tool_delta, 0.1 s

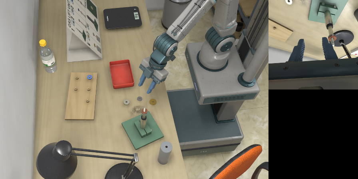R 69 1086 729, -31 92 -25, 70 4 -72, 39. Camera 1341, 2 83 55, 100 -2 0

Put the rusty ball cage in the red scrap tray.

R475541505496497498500
